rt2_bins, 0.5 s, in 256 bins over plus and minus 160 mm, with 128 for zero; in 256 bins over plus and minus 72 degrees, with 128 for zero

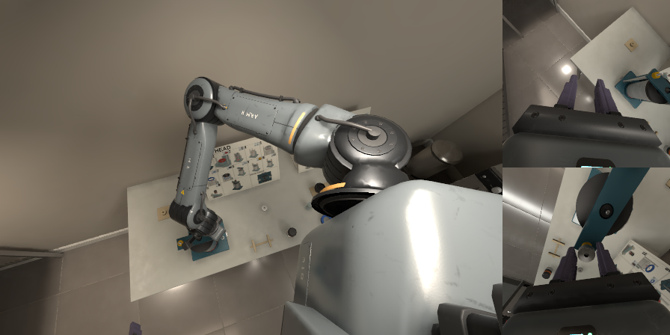R 337 -138 249, -1 0 -100, 92 -39 -1, 38. L 470 196 344, 55 -21 -81, -36 -93 0, 34. Camera 174 -61 1050, 10 -43 -90, -97 -22 0

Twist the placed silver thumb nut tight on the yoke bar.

0 128 128 128 128 128 199 152 128 128 128 128 128 128 162
